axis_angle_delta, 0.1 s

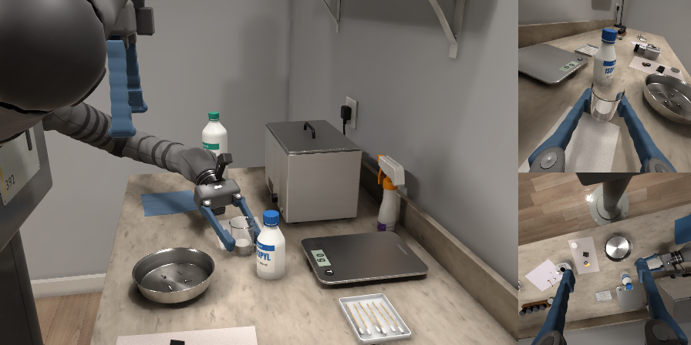R 319 -118 346, 0 0 -100, 0 100 0, 124. L 496 60 33, 35 -86 -37, -93 -38 0, 46. Camera 433 -803 511, 10 93 -36, 99 -11 0

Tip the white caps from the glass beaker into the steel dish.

right position: 0.0 0.0 0.0
left position: -0.1 0.0 0.4; gripper: 3.6
